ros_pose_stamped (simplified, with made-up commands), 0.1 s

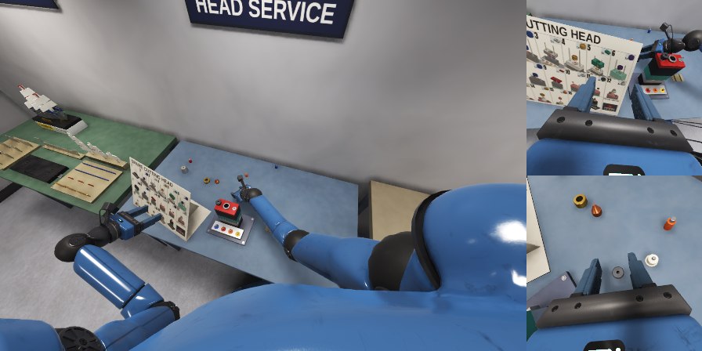R 645 2 842, 63 33 -70, 47 -88 0, 49. L 491 341 1061, 61 -55 -57, -67 -74 0, 64. Base. Camera 102 -17 1704, 58 -14 -80, -24 -97 0
right_pose: {position: {x: 0.6452, y: 0.0022, z: 0.8424}, orientation: {x: -0.895, y: -0.222, z: -0.375, w: 0.093}}
right_gripper: {position: 0.0489}
left_pose: {position: {x: 0.4908, y: 0.3411, z: 1.0605}, orientation: {x: 0.828, y: -0.319, z: 0.430, w: 0.167}}
left_gripper: {position: 0.0639}
base: {forward: 0.0000, left: 0.0000, turn_left: 0.000}

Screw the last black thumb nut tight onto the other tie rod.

right_pose: {position: {x: 0.6451, y: 0.0013, z: 0.8331}, orientation: {x: -0.895, y: -0.223, z: -0.374, w: 0.093}}
left_pose: {position: {x: 0.4910, y: 0.3411, z: 1.0605}, orientation: {x: 0.828, y: -0.319, z: 0.430, w: 0.167}}
base: {forward: 0.0001, left: 0.0001, turn_left: 0.000}
